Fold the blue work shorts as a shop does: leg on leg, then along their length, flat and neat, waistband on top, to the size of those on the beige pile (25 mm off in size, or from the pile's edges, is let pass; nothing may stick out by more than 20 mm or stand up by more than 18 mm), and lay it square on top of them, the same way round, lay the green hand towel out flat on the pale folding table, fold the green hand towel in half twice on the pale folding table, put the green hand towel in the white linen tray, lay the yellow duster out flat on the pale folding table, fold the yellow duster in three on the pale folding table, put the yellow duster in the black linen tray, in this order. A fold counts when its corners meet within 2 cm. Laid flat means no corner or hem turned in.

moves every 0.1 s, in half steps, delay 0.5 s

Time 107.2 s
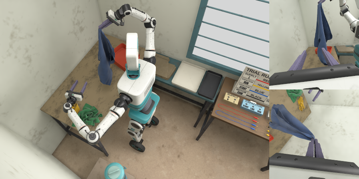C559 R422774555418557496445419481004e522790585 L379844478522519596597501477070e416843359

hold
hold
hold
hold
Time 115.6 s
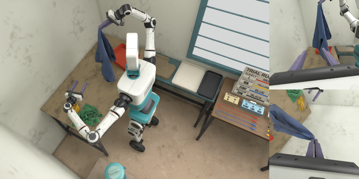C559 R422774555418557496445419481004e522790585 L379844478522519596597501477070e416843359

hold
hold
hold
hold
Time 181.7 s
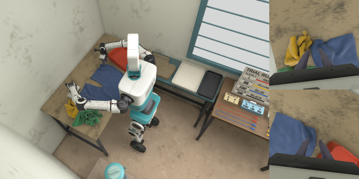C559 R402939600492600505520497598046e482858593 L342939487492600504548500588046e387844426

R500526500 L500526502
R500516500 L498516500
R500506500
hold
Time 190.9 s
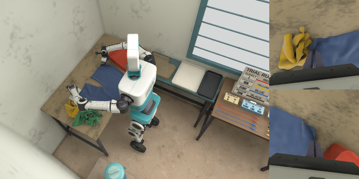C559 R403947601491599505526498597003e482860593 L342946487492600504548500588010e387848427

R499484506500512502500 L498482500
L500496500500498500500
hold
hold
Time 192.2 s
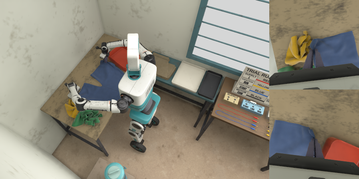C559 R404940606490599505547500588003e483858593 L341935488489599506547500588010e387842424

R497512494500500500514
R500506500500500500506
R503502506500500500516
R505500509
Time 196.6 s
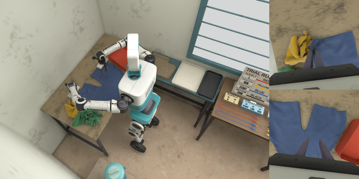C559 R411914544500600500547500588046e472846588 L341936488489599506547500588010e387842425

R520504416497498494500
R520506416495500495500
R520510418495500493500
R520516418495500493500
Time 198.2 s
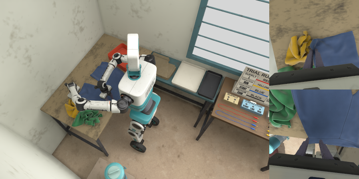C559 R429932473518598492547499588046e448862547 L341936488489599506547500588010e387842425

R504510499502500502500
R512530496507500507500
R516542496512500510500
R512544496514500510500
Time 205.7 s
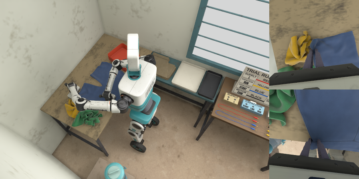C559 R433950469510599501546495588019e448868538 L341936488489599506547500588010e387842425

hold
hold
R500502500500500500495
R500502500500500500495
hold
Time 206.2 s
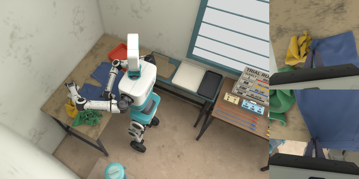C559 R433950469510599501546494588009e448868538 L341936488489599506547500588010e387842425

hold
hold
R500502498500500500490
hold
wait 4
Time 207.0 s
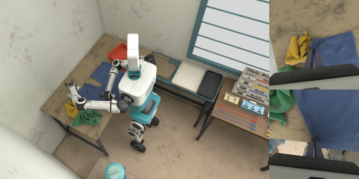C559 R433950469510599501546494588004e447868538 L341936488489599506547500588010e387842425

hold
hold
hold
R505474509496500499500 L511476517503500506500
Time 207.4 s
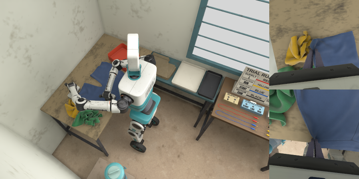C559 R432950469510599501546494588004e447868538 L341936488489599506547500588010e387842425

R511446519493502497500 L519450534505500509500
R514438526491502495500 L525440543505500509500
R514444526493500493500 L525446545503500508500
R514452526493500493500e506478542 L525452545503500510500
R514460526493500495500 L525456547505500509500
R516466528495500495500 L528460550505500509500
R517470532 L528464552505500509500
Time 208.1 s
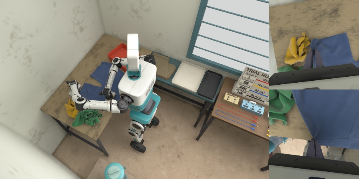C559 R434941472511599497547498588004e448865546 L345927493484598509547500588010e387836424

R517472534499500496500 L526464555506500511500
R519474536497500496500 L526464555506502511500
R519476536497500496500 L529466558505502509500
R520478537499500496500 L531470558505500509500
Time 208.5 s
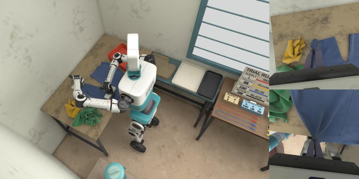C559 R438931478515599492547500588004e450861555 L350917504477597512547500588010e388830427

R520482539499500494500 L531472558508498511500
R522484539 L529476560508500511500e517480544
R522488537497500496500 L531484560506500511500
R522492537499500496500 L529488558506500511500
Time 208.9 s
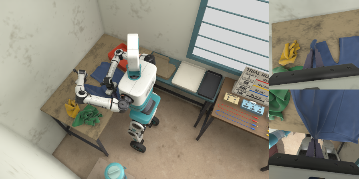C559 R442926485517598490547501588004e453859563 L357910516470594516548500588010e390825434

R520498537 L529494558505500509500
R520500537 L529498558505500507500
R520502539500500498500 L531502558503500506500
R520502537 L529502558503500508500
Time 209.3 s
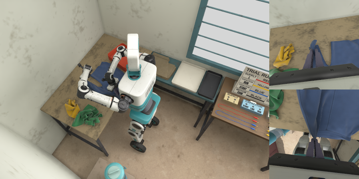C559 R446922494520597489547500588004e458857572 L363905529462590521548500588010e394822443

R520504537e529492532 L531506558505500507500
R519506536 L531510558505502507500
R519508536 L531512560505502507500
R522512537 L529514560503500508500
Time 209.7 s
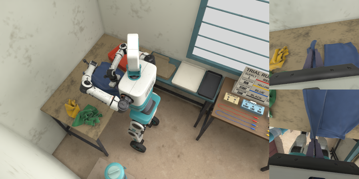C559 R450922502521597489547500588004e464857579 L370904541457587523547500588010e398822454

R522516539 L531520560503500506500
R519516536 L529522556505500505500
R511510523 L517514534e527512530
R505504507
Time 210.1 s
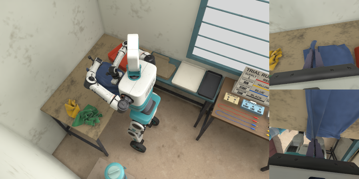C559 R455923510521597489547500588004e471857586 L376906554452584526548500588010e404826466

hold
L500498498500500500500
hold
hold
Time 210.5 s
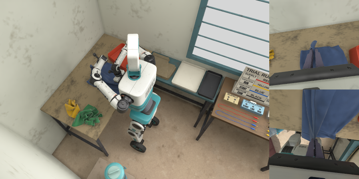C559 R459926517521597489547500588004e479858591 L382910565449582527548500588010e412831476

L500500500
hold
hold
hold
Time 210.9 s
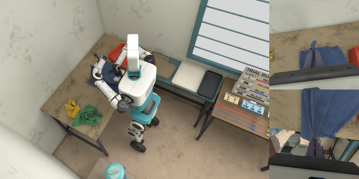C559 R459926517521597489547500588004e479858591 L382910565449582528548500588010e412831476

hold
hold
R498500498 L497500496 B500500499
B500500497
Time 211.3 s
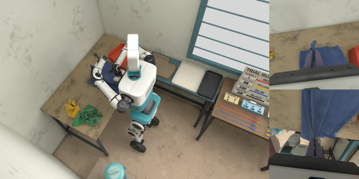C559 R459926517521597489547500588004e479858591 L382910565449582528548500588010e412831476

R498500498500498500500 L495500497 B500500495
L495500497500498500500 B500500493
R498500498500498500500 L495500493 B500500492
R495500497 L492500489500496500500 B500500491
R495500495500496500500 L488498488 B500500489
R493500495 L488500486500496500500 B500500487
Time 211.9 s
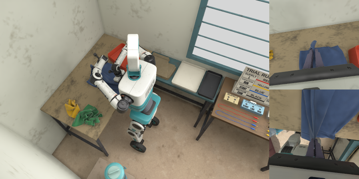C559 R459926517521597489548499588004e479858591 L382910565449582528548500588010e412831476

R493500493500496500500 L487500482500496500500 B500500486
R493500491500496500500 L483500478498494500500 B500500484
R491498491500494500500 L480500477498494500500 B500500483
R491500491498494500500 L480500477500494500500 B500500482
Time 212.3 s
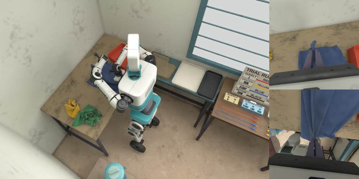C559 R459926518521597489548499588004e481858591 L383910567450582528549500587010e411830477

R490500489498494500500 L478500473500494500500 B500500481
R488500490500494500500 L475500471500494500500 B500500480
R486500490500492500500 L475498469500492500500 B500500479
R486500488500492500500 L473498468500492500500 B500500478
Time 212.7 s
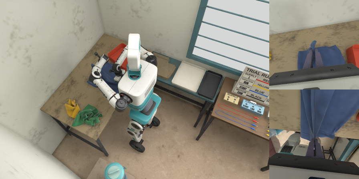C559 R460926518521597489549499587004e484858590 L384910568450582528550500587010e409829479

R488500488500492502500 L473500466500492500500 B500500478
R486500486500492502500 L470502464500490500500 B500500477
R486500486500492500500 L470500464500490500500 B500500476
R486498486500492500500 L470500462498492500500 B500500476
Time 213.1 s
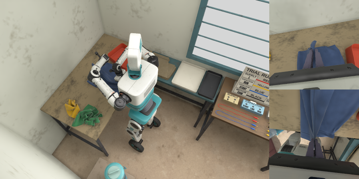C559 R460926519521597488550500587004e488858589 L385910569450582529551500586010e406827481

R484498486500490500500 L468500460498492500500 B500500476
R484500486500490500500 L466500461500490500500 B500500476
R484500486500492500500 L466500463500490500500 B500500476
R484500486500492500500 L468500462500490500500e483486478 B500500476
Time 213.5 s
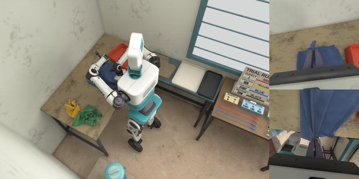C559 R461926519520597488551500586004e492858587 L386910570450582530551500586010e403826483

R484500486500490500500 L468498460500490500500 B500500476
R485502484500490500500 L468498460500490500500 B500500476
R483500484500492500500 L468500460500490500500 B500500476
R484498486500492500500 L468500462500490500500 B500500477
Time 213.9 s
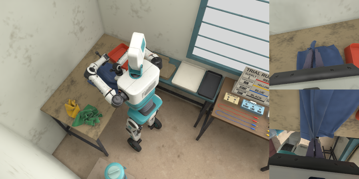C559 R461926519521597488551500586004e496858584 L386910570451582530551500586010e399824486

R484498486500490500500 L468500462498490500500 B500500478
R484500486500490502500 L468500462498490500500 B500500479
R486500486500492502500 L470500462500492500500 B500500480
R486500488498492500500 L471500466500492502500e485488478 B500500481
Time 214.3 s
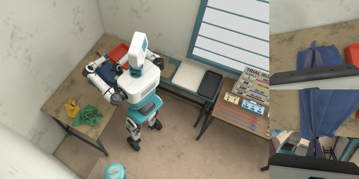C559 R461926519521597488551499586004e499858581 L387910571451582530552500586010e396822488

R486500488498492500500 L473500468500492502500 B500500482
R488500488500492500500 L475500469500492500500 B500500483
R488500488500494500500 L475502469500492500500 B500500484
R488500490500494500500 L475500471500492500500 B500500485
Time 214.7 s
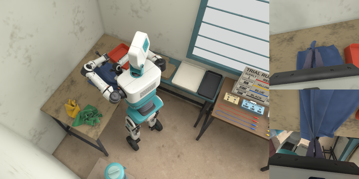C559 R461926519520597489551500586004e501858579 L386910570451582529551500586010e393820490

R489500492500494500500 L478500475500494500500 B500500487
R491500491500494500500 L480498477500494500500 B500500489
R491500491500494500500 L481498479500494500500 B500500490
R493500493500496500500 L483500480 B500500491
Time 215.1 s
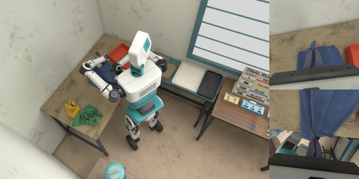C559 R461926519521597488550500586004e503858576 L386910570450581530551500586010e391819491

R493500495500496500500 L487502482498496500500 B500500493
R495498495 L488500486 B500500495
R495498495500498500500 L490500489500496500500e499492492 B500500497
R495500497500498500500 L493500491
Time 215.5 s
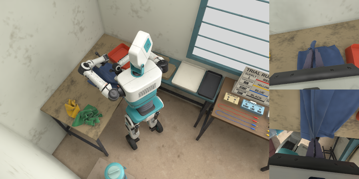C559 R460926518521597488550500587004e504858574 L385910569450581529550500587010e389818491

R497500496500498500500 L495498493
R498500498 L495498495500498500500
R498500498 L495500495
hold
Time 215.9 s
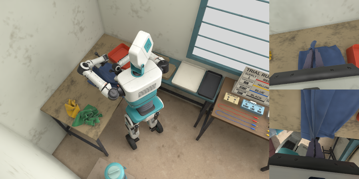C559 R460926518521597488549500587004e504858573 L384910568450582528550500587010e388818491

hold
L500500500
hold
R500500502 L500502502
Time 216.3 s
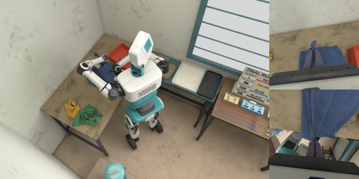C559 R459926518521597489548500588004e503858572 L383910566450582528548500588010e387817490

R508508515500500502500 L511512521502500500500e500524514
R517518532503500504500 L525526545506502499500e507546531
R521522543503500506500 L531536558508502499500
R521524543503498506500 L531536562508502499500
R520524539503498506500 L529534558508502499500
R518522538505498505500 L528534552508504499500
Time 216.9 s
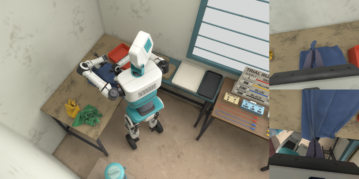C559 R459926518521597489548500588004e504858573 L383910567449582528548500588010e387819491

R515520534505500507500 L525534549508504497500
R512520528503500508500 L523534545508502497500
R512520525503500506500 L520534541
R509520523503500506500 L520534539504502499500
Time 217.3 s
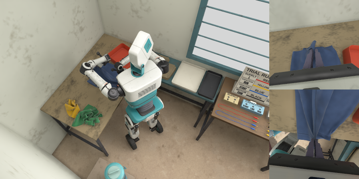C559 R463932527517598491548500588004e513860578 L389918579451581532549495587010e392829501

R509520523503500506500 L519534536
R509520521503500506500 L517532534
R509518521505500507500 L517532534502500498500
R509518519505500507500 L517532532
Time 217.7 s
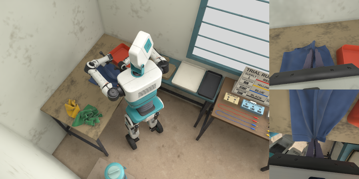C559 R466936534512599494547500588004e520861581 L394926589452580536550491586010e398836507

R506518515503500508500 L514532528
R506518515503500506500 L514532526
R506516513503500506500 L512530525502502498500
R505516509503500506500 L511528523
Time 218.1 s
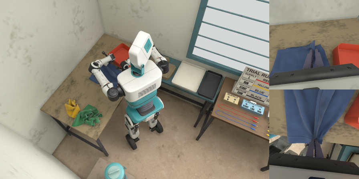C559 R469940538507600496547500588004e526862583 L398933597453580538551490586010e405844512

R503510504503500506500 L506518515
R500504502 L503508506
hold
hold
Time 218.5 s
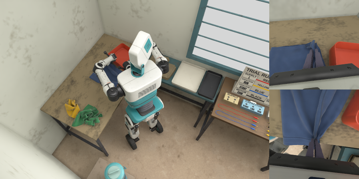C559 R470944542502600499547500588004e531864583 L402940603454580538550489586010e411852516

L500500500
hold
hold
hold
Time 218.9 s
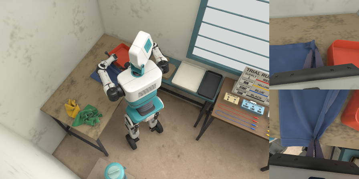C559 R470946543499600500547500588004e532864584 L403943606455580539551488585010e414854516

hold
R503500506500500500514 L503500506500500500514
R505502509500500500519 L505500509500500500518
R505500509 L505502509
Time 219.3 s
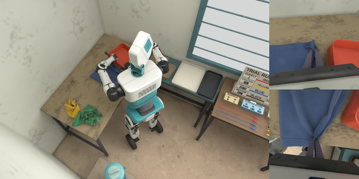C559 R470946543499600500547500588004e532864584 L403943605455580539551488585010e414854516

R505500507500500500516 L505502507500500500532
R503500506
R503498504 L502496502
R500484502 L504482499
R500466502e497476505 L509466495
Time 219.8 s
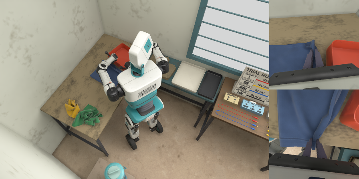C559 R471946544499600500547500588023e534864584 L404944607455580539551488585024e416855517

R500454502 L511452490e484456498
R500452502500500500507 L512444486498500498506
R502458502 L509448480495500497500
R507468503500500498514 L502458475493498495512
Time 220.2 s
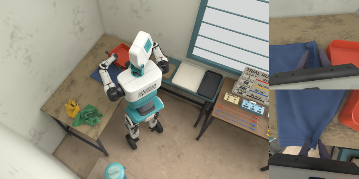C559 R472945545499600500547500588034e535863584 L404942607455580539551488585042e416855517

R507474505 L497464468491498493500
R511478506500500500522 L494466460491500491506
R513482508 L489468453491500491500
R513488506 L485474452493500493500
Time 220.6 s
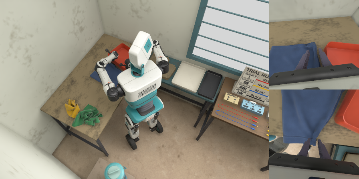C559 R472935546499600501547500588034e535857586 L407931604456581538551488585048e411845516

R509494505 L489486469495500497500
R502498502
L502500500498498498500
hold
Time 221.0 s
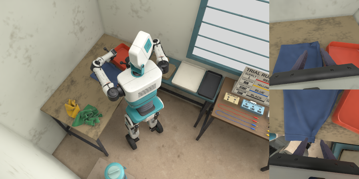C559 R474930547499600501547500588056e538855587 L406923596460586532550491586060e404837511

hold
hold
B500500506
B500500517
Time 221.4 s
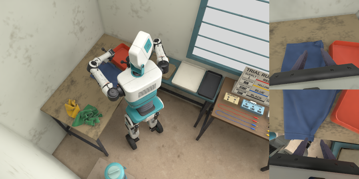C559 R475929547499600500547500588056e539854587 L404921592462587530549491587060e400835509

B500500529
L496502499 B500500540
B500500551
L498500498 B500500560
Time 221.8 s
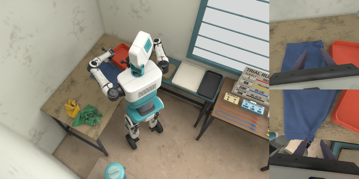C559 R475929547499600500547500588056e539854587 L404921592462587530549492587060e400835508

R498500498500498500500 B500500566
L500498498 B500500571
B500500576
B500500578
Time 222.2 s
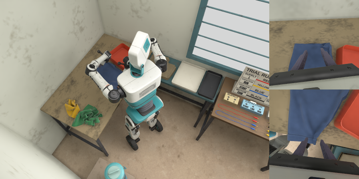C559 R466929544499600500536500593056e525854590 L390922579458587525538492592060e396835496

B500500577
L500500500 B500500574
B500500570
B500500564
